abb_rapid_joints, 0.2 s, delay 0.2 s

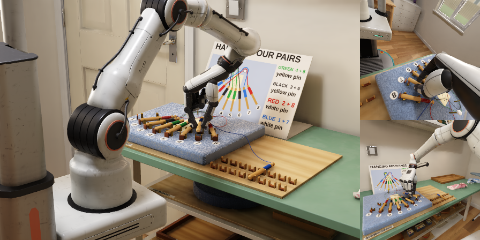R joints -12 38 78 -8 110 -161, 550 195 94, -9 -9 -99, -69 73 0, 0, tips 22 53 176, 22 82 178, 9 64 88, -15 61 80, -31 59 72. Torso joints 453. Camera -602 -1124 713, 60 73 -33, 78 -63 0
MoveAbsJ [-12.2,37.9,78.5,-7.8,109.7,-160.6], vmax, fine, tool0;
g_MoveTo 0.0;
Set_thumb [22.1,53.2,176.4];
Set_index [22.4,81.9,178.4];
Set_middle [9.3,64.3,88.4];
Set_ring [-14.6,60.8,79.7];
Set_little [-31.0,59.4,72.4];
Set_torso [453.4];

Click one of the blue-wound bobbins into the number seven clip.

MoveAbsJ [-12.0,38.1,79.2,-7.1,108.3,-161.3], vmax, fine, tool0;
Set_thumb [24.5,68.2,171.4];
Set_index [24.9,67.8,173.2];
Set_middle [9.2,64.4,88.4];
Set_ring [-14.9,60.6,80.1];
Set_little [-30.1,58.5,72.9];
